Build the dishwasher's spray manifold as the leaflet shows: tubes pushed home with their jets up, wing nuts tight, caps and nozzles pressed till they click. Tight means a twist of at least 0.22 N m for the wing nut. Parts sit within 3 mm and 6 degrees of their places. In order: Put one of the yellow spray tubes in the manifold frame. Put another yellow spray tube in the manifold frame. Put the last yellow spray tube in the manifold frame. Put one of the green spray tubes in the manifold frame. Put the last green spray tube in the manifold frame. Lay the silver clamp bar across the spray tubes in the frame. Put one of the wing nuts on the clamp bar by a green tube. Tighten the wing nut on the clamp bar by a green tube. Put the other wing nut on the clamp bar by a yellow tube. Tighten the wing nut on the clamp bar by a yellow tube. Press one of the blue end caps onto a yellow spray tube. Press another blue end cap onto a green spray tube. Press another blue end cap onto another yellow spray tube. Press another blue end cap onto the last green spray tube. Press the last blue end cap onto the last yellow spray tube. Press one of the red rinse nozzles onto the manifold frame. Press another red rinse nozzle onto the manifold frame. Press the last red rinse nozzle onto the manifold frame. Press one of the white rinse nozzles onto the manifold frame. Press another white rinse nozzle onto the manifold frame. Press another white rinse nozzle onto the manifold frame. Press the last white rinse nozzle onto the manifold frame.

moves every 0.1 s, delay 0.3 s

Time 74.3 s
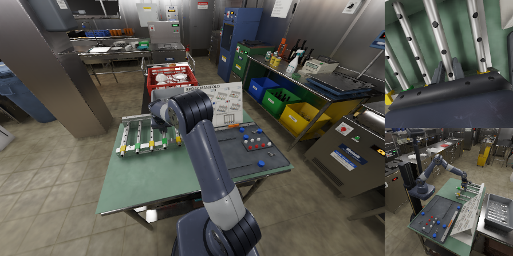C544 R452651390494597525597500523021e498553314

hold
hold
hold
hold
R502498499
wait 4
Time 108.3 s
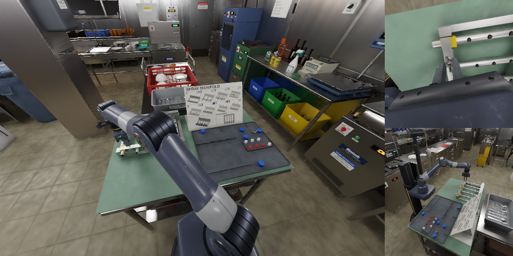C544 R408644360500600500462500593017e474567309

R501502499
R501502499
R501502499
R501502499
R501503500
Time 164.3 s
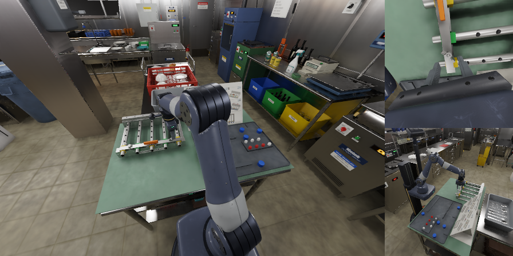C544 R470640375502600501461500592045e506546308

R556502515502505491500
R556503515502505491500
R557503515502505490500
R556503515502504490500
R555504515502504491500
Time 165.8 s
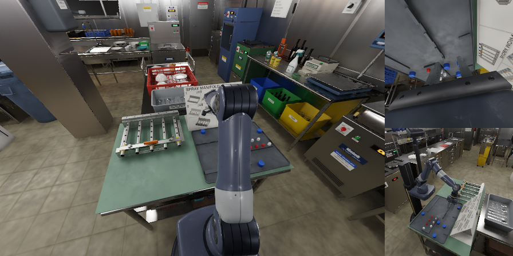C544 R550644399546589504486503599042e528552323

R547504512502504492500
R534509509501503494500
R522514505501502496500
R510516502
R503516500501500499500
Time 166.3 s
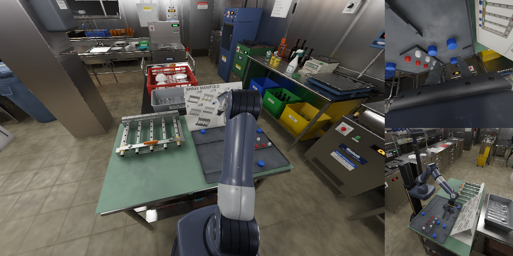C544 R580646407561579502496501600042e537560331

R500513499
R499508499
R500505500
R500504500
R500503499
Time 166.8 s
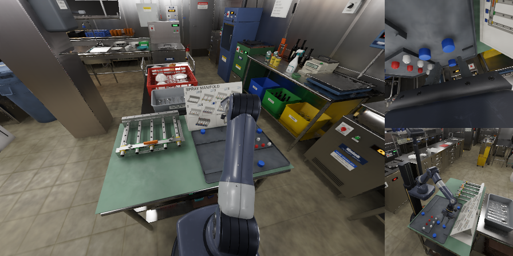C544 R586654409564577502497500600042e540566335

hold
hold
hold
hold
hold
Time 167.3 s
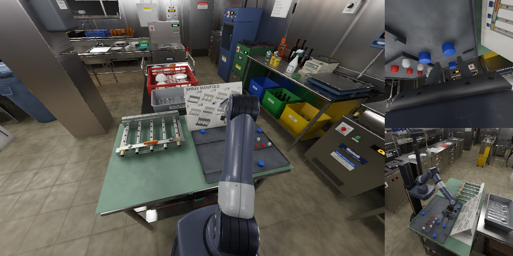C544 R586656409564577502497500600042e540567336

R499499499
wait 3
R501507502500499500500
R501514504
R500516503
R499514501
R499510500
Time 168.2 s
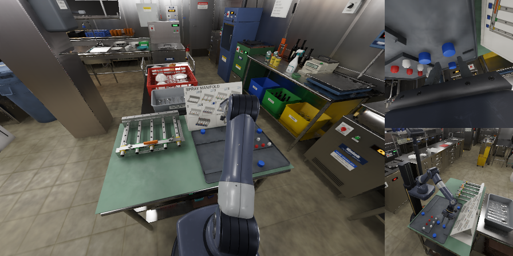C544 R586657410564577502497500600042e540568337

R500506499
R500503499
hold
hold
R500499499500500499460
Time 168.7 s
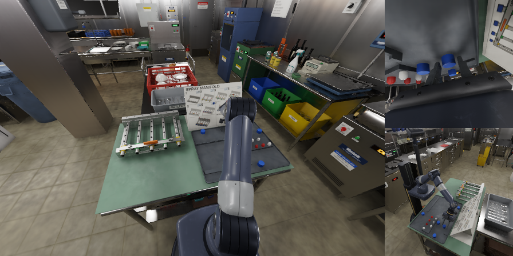C544 R586664411564577502496500600042e540572340

R500499499500500499460
R500499499500500500461
hold
hold
hold
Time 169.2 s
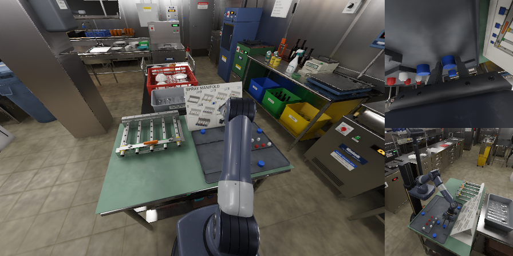C544 R586664411565576502496500600031e540572340

R500488499
R499476498
R496466496501500501500
R492463495502501502500
R482468490504503503500
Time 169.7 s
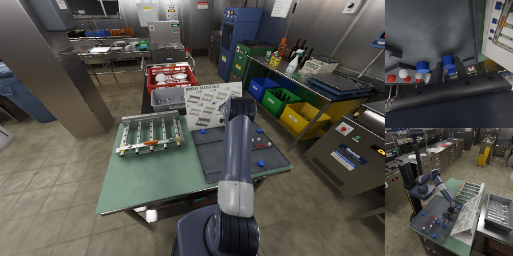C544 R586661411564576502496500600030e540571339

R471479484507505505500
R459489477510507508500
R450497472512508510500
R445500469512509511500
R444499468513509512500
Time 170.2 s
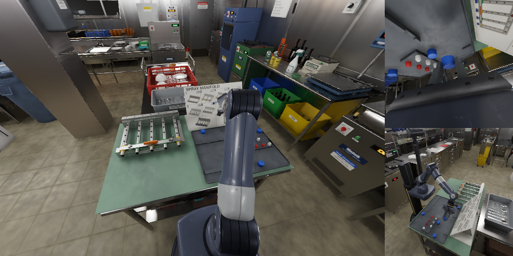C544 R578647407561579505500493600030e536559330

R443499469513509512500
R442500470513509511500
R441500469514509512500
R443499470514509512500
R443498470513509512500
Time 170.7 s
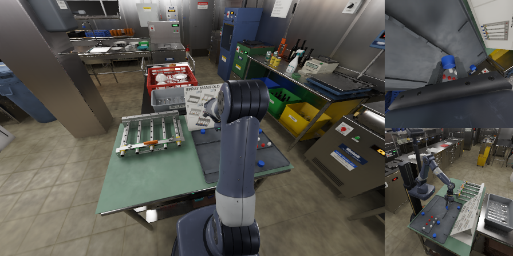C544 R546646389544588518522470593030e527545312

R442499472512509512500
R441499474512509513500
R440498476511509513500
R439498478510509514500
R438498481510508514500
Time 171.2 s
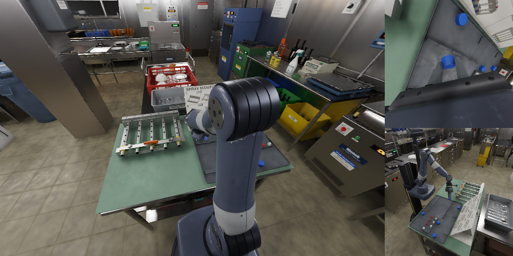C544 R515645372529589534545456577030e520537295

R435498482510508514500
R434498484509508515500
R434498486508508516500
R434498488508508516500
R434498488508507516500
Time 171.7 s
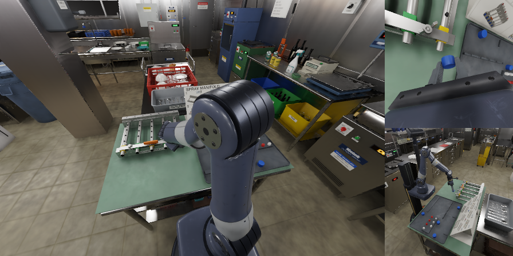C544 R481644361514587548568456559030e514535286

R434497489508507516500
R434497489508507516500
R434498488508507516500
R434497488508508516500
R436497488508508515500
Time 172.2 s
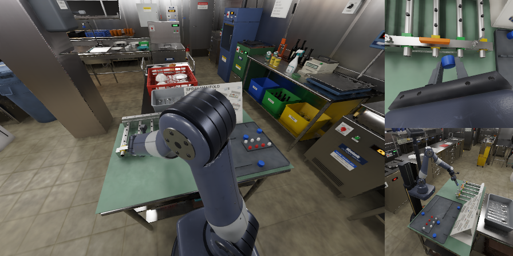C544 R450643354499582558584470544030e502538285

R441497489508507514500
R448498490507506513500
R459501492506504511500
R472505495504503508500
R486509498502501504500
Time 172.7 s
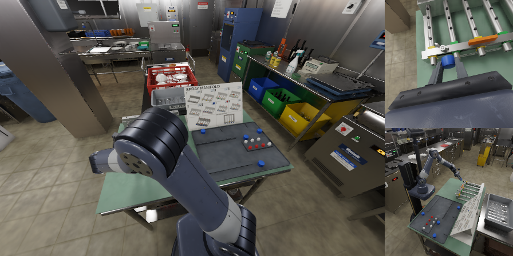C544 R412642346487569571596492526030e484546283

R495512499
R500511499
R501507500
R502505500
R502504500
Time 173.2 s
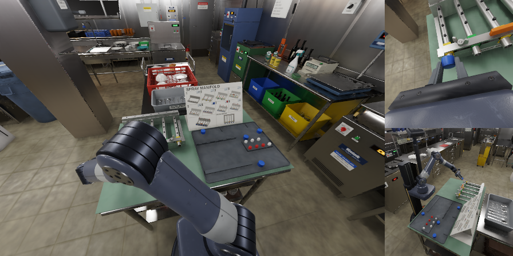C544 R401647344483564575597500523030e474553282

R501503500
hold
R501499500
hold
hold
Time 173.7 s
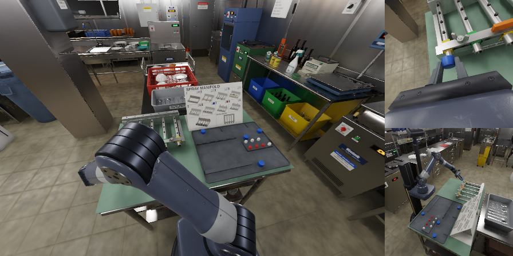C544 R401649344483564574597500523030e472555282

hold
hold
hold
R502499500
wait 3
R501501500
R502503500
R502504500
R502505500
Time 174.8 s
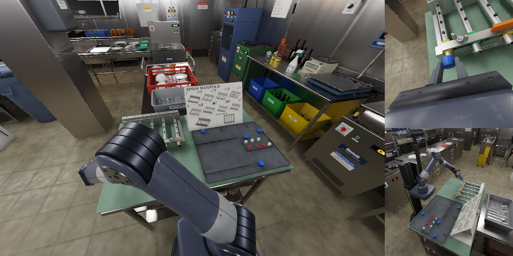C544 R402649344483564574597500523030e472555282

R501505500
R501505500
R501505500
R502505500
R502505500
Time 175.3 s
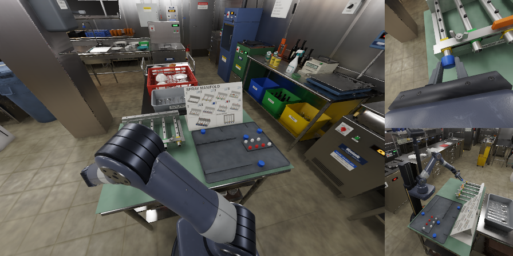C544 R402651344483564574597499523030e471556283

R502505500
R501504501
R501503502
R501502503
R500501504
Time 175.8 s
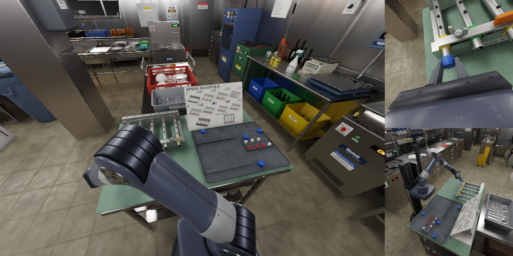C544 R402655345483564574597500523030e470557283

R500500505
R500500506
R500499506
R500499506
R501499506
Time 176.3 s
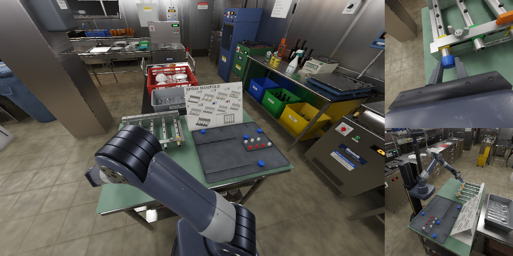C544 R402656346483565574597499523030e469558285

R501499505
R501499504
R501499504
hold
hold
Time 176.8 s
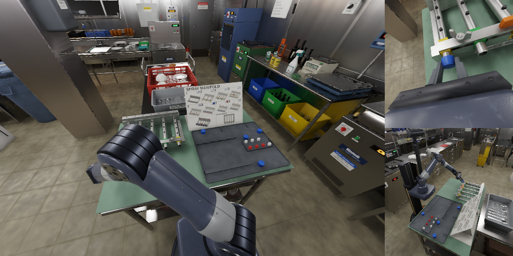C544 R401656349482565574597500523030e469559286

R501500500500500500500
hold
hold
hold
R501499500
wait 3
R501499500500500500515
R501499500500500500513
hold
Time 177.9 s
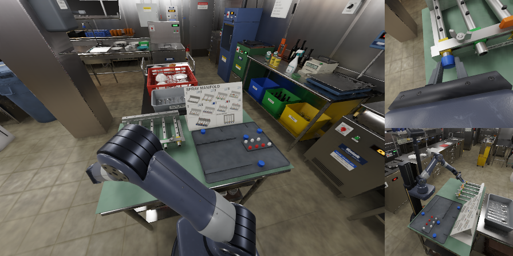C544 R401656349482565574597500523030e469559286

hold
R501497499
R502487498501500501500
R503477497
R503472496
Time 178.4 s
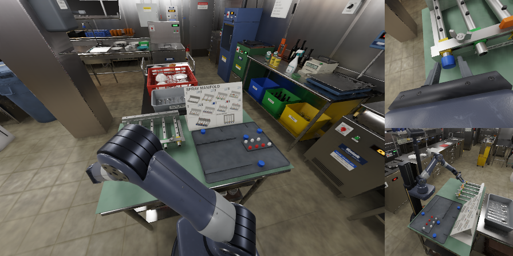C544 R401656349483565574597499523043e469559286

R505473497499501499503
R514479498497500498500
R525487499495499498495
R541494499492498497500
R553500498489497495500
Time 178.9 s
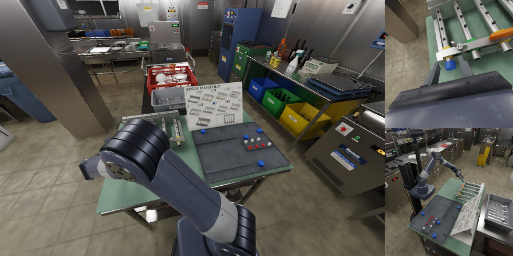C544 R403644347483565574597499523046e474553284

R562502498487497494500
R564502498486497493500
R566502497485497493500
R567503496485497493500
R567503496486497493500
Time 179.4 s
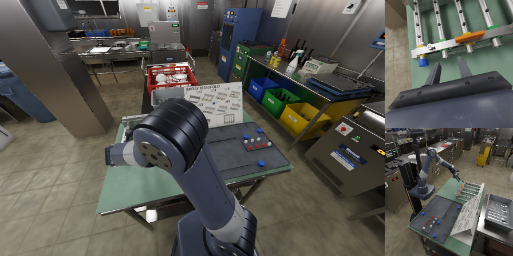C544 R428643347486579560596496528042e492542283

R568502496486497493500
R570501496485497493500
R569501496485497493500
R569501497485497493500
R569501497485497492500
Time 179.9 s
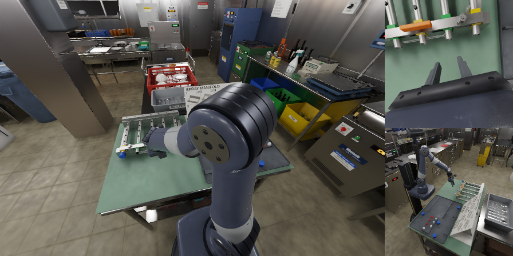C544 R461644346493592539593493535042e513534281

R568502497485497492500
R567502497486497492500
R568501497486497492500
R570500496485497492500
R569500497485496492500
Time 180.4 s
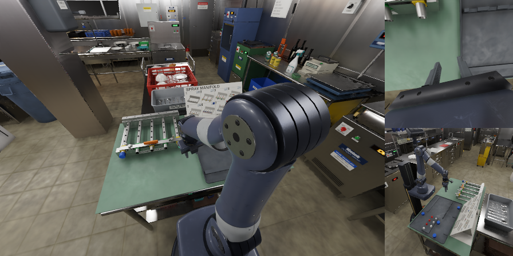C544 R501645345504599510590492544042e524533279

R568500498486496492500
R569501498486497492500
R568500497486497492500
R568500497485497492500
R568499498485497492500
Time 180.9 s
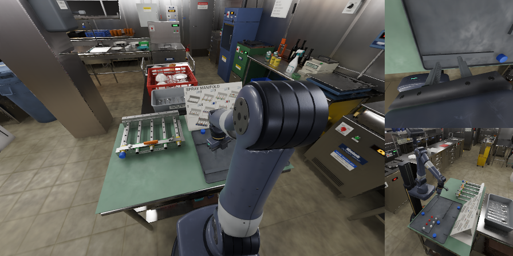C544 R537645343517597485585493552042e529534286

R569499498485496492500
R567500498486496492500
R563501499487497492500
R555502499488497493500
R540507499491497495500
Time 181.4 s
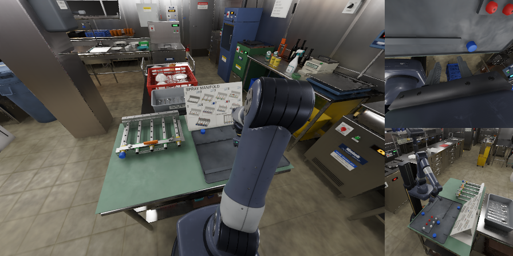C544 R573645342530587462581498558042e538539300

R526513500495498496500
R512516500
R504517500499500498500
R500513500
R500508500
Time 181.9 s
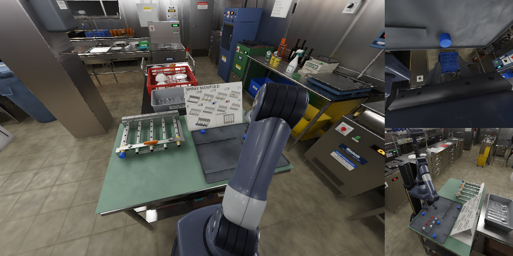C544 R594649342538578450579501562042e549547312

R500505500
R500505500
hold
hold
hold
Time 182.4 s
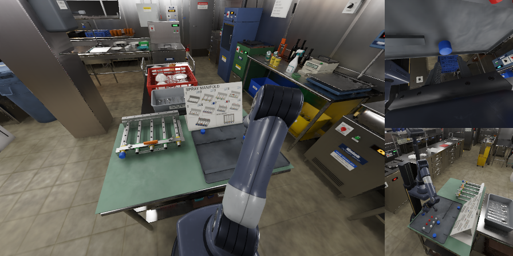C544 R595655342540577449579500562042e550550316

hold
hold
R499500499
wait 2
R500501499
R499508500
R498515501500499500500
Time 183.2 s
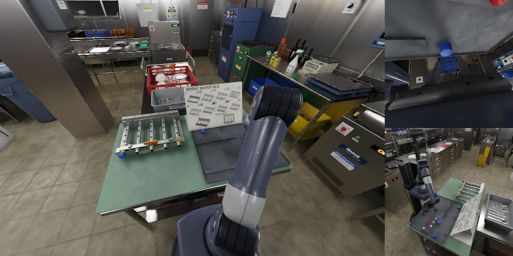C544 R595656342540577449579500562042e551550317

R498516501
R499514500
R499510499
R500507499
R500504499
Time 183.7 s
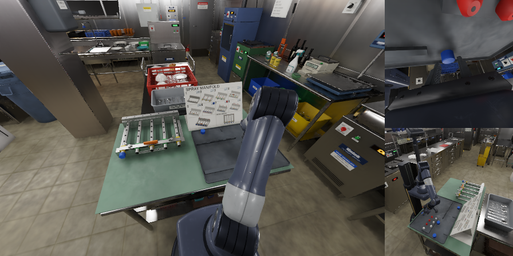C544 R595662343540576450578500562042e551553320

hold
hold
R500499500500500501460
R500499500500500501460
R500499499500500500463
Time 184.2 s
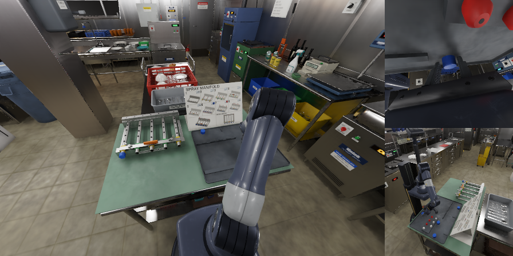C544 R595665343540576450578500562042e552555322

hold
hold
hold
R500488500
R499476500
R495467499502501500500
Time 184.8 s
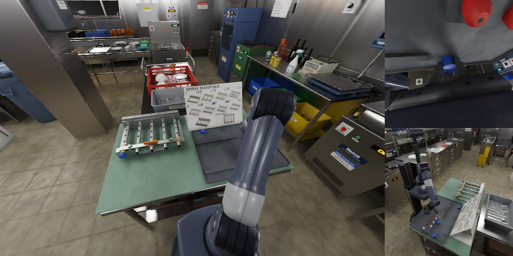C544 R595665343540577450578500562031e552555322

R490464499503501501500
R478469500505501503500
R466481501507502504500
R451490501511503505500
R440497501514504507500
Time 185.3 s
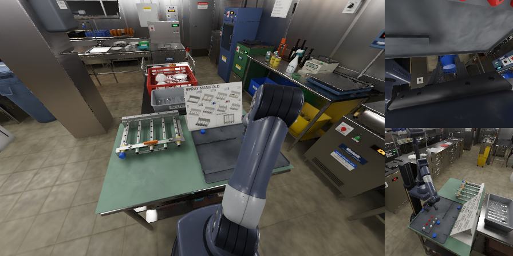C544 R593654343539578451579499562031e548547313

R435500502515504508500
R433500502516504508500
R433499503516504508500
R432499503517504509500
R433500503516504509500
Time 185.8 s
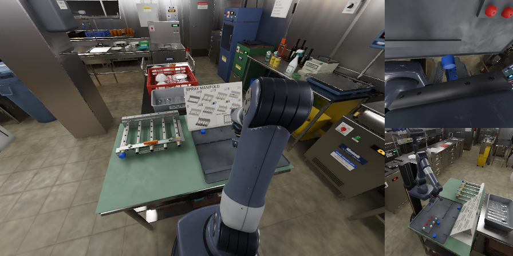C544 R569646343530589465581495558031e537538299

R432499503516504509500
R433499503516504509500
R433499504517504509500
R434499504516504508500
R433498505516504508500
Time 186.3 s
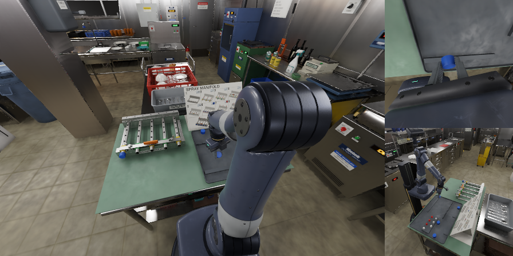C544 R533646344515599492586491550031e528533284

R432498505516504509500
R433497504516503509500
R432497504516503509500
R432497504516504509500
R432496504517504509500
